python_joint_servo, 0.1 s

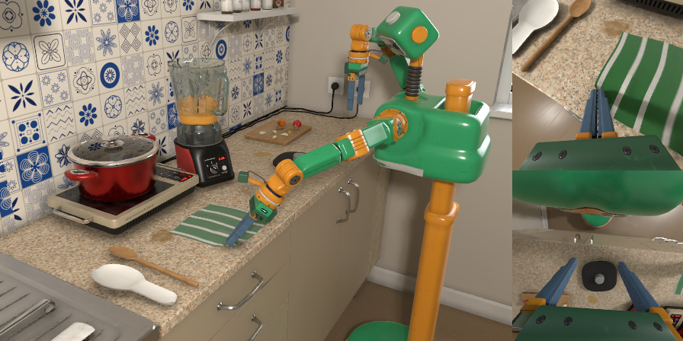R joints 153 2 -98 77 -27 100 -104, 227 24 248, 0 0 -100, 0 100 0, 80. L joints -12 95 -19 36 -41 43 -34, 301 661 19, 51 35 -79, 56 -83 0, 1. Torso joints 769. Camera -300 1556 640, 47 -80 -37, -86 -51 1
right.servo_j([2.678, 0.030, -1.705, 1.339, -0.470, 1.745, -1.808])
right.gripper.move(0.080)
left.servo_j([-0.202, 1.667, -0.335, 0.633, -0.709, 0.750, -0.600])
left.gripper.move(0.001)
torso.move(0.769)

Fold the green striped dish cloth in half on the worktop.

right.servo_j([2.681, 0.038, -1.706, 1.345, -0.468, 1.745, -1.810])
left.servo_j([-0.037, 1.776, -0.597, 0.762, -0.617, 0.709, -0.564])
left.gripper.move(0.000)
